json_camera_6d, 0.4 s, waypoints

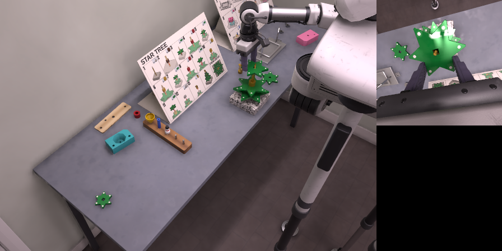R 246 -249 1444, 12 70 70, -62 60 -50, 55. Base. Camera 1948, -1 -64 -77
{"arm": {"position": [0.246, -0.249, 1.444], "rotation": [0.772, 0.375, -0.513, -0.623, 0.604, -0.497], "gripper": 0.055}, "base": [0.000, 0.000, 0.000]}

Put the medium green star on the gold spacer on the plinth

{"arm": {"position": [0.246, -0.230, 1.466], "rotation": [0.772, 0.375, -0.513, -0.624, 0.603, -0.497], "gripper": 0.045}, "base": [0.000, 0.000, 0.000]}
